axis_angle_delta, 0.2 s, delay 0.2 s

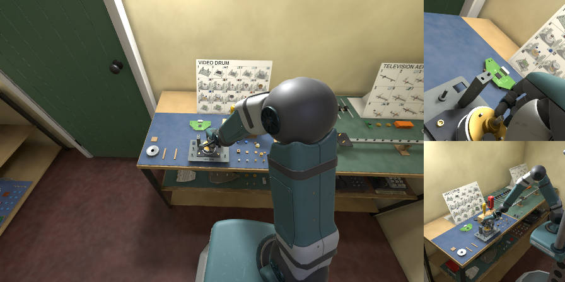R 483 283 62, -3 12 -99, 92 38 2, 17, tips 17 25 107, 17 69 108, 6 44 74. Base. Head 10 53. Camera 14 186 729, 59 11 -80, 18 -98 0

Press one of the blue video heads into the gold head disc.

position: 0.0 0.0 2.8; gripper: 1.6; thumb: 0.0 0.0 0.1; index: 0.0 0.0 0.0; middle: 0.0 0.0 0.0
head: -0.2 0.0
